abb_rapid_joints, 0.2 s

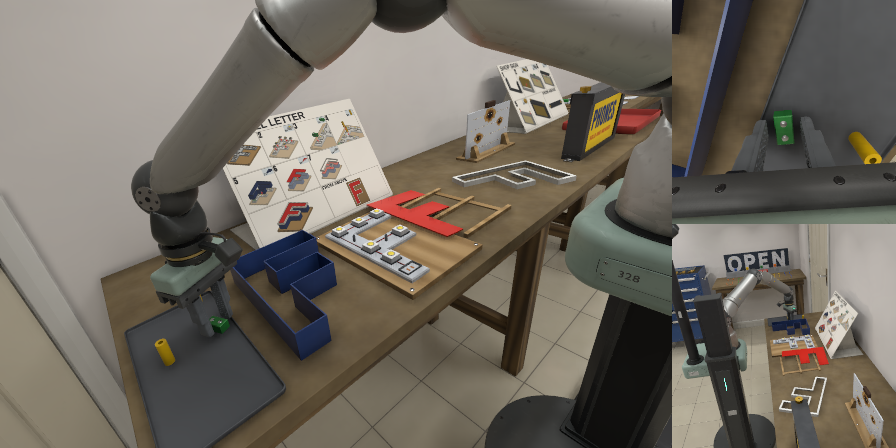R joints 33 63 -13 66 14 53 15, 544 -428 804, 0 0 -100, 89 45 0, 33. Torso joints 520. Camera 608 34 1148, -51 -73 -44, -78 62 -12
MoveAbsJ [33.4,62.5,-13.1,65.7,14.4,53.4,15.1], vmax, fine, tool0;
g_MoveTo 33.0;
Set_torso [520.1];

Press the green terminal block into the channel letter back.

MoveAbsJ [33.4,62.4,-13.0,65.7,14.3,53.4,14.7], vmax, fine, tool0;
g_MoveTo 0.0;
